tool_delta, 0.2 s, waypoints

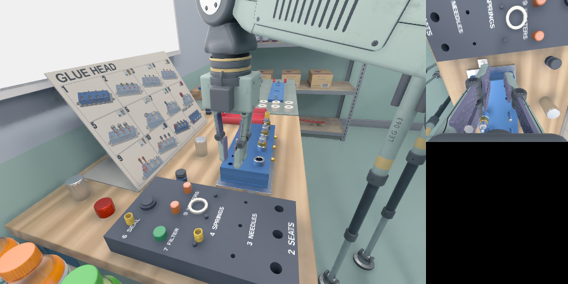R 24 206 327, 0 100 0, -90 0 43, 21. Base. Camera 277, -3 48 88, 100 6 0

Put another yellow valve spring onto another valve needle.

R601501510500501500500
